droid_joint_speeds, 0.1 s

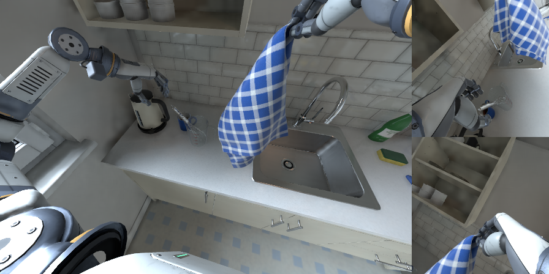R joints 100 45 -47 130 55 -86 69, 424 -56 1493, 62 33 -71, 72 12 68, 0, tips 15 47 121, 18 59 125, 4 45 122, -12 48 122, -27 50 110. L joints 69 77 -48 100 104 -68 -19, 461 281 1281, 14 -11 -98, -76 63 -18, 50, tips 15 -15 125, 21 -79 125, 4 -79 125, -13 -80 121, -28 -82 109. Torso joints 768. Head 14 50. Camera 115 19 1555, 62 16 -77, 25 -97 0

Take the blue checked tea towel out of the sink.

[0.17, -0.40, -0.16, -0.03, -0.23, -0.25, 0.27, 1.00, 0.000, 0.000, 0.000, 0.000, 0.000, 0.000, 0.000, 0.000, 0.000, 0.000, 0.000, 0.000, 0.000, 0.000, 0.000, 0.00, 0.00, 0.00, 0.01, -0.01, 0.00, 0.01, 0.48, 0.000, 0.000, 0.000, 0.000, 0.000, 0.000, 0.000, 0.000, 0.000, 0.000, 0.000, 0.000, 0.000, 0.000, 0.000, 0.000, 0.00, 0.00]
